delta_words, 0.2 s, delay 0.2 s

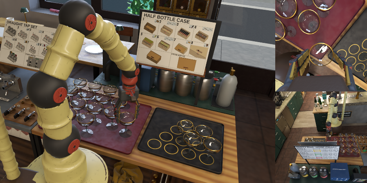R -3 778 961, -1 100 0, 94 1 33, 89. Camera 944, 4 54 84, 100 -7 0

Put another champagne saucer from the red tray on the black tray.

R right 97 away 47 cw 9 tipright 1 close 5
